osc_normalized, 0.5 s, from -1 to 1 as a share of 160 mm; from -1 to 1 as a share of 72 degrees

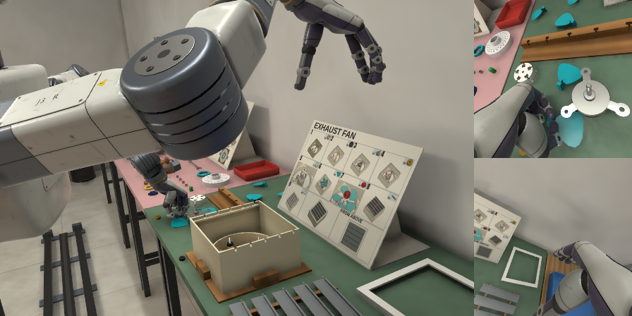R 622 -123 1260, 0 0 -100, 100 0 0, 96, tips 15 -12 123, 21 106 124, 4 106 125, -13 107 122, -28 104 102. L 332 424 805, -3 -29 -96, -66 -72 24, 0, tips 17 -35 106, 19 -54 108, 7 -44 67, -10 -42 59, -21 -40 54. Base. Camera 353 -762 1346, 14 95 -29, 98 -17 -8

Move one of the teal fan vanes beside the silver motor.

[0.000, 0.000, 0.000, 0.000, 0.000, 0.000, -1.00, 0.000, 0.000, 0.000, 0.000, 0.000, 0.000, 0.000, 0.000, 0.000, 0.000, 0.000, 0.000, 0.000, 0.000, 0.000, 0.000, 0.000, 0.000, 0.000, 0.000, 0.000, 0.68, -0.002, 0.060, 0.006, -0.014, -0.087, 0.000, 0.001, 0.001, 0.034, 0.001, 0.013, 0.019, -0.002, 0.006, 0.024, 0.000, 0.000, 0.000]
